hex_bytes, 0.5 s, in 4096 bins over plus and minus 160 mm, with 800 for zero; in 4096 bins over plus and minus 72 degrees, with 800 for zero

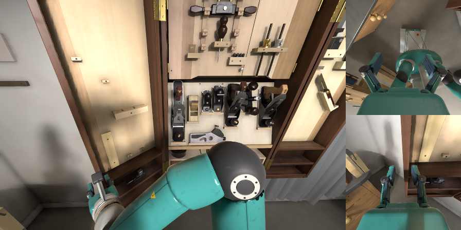R -271 408 281, -65 26 72, 74 0 67, 40. L -392 310 8, 0 100 0, 69 0 73, 96. Camera 1541, 0 42 91, 100 0 0

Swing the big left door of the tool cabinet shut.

7756C48727B07DA7EAFFF800800800800800800000
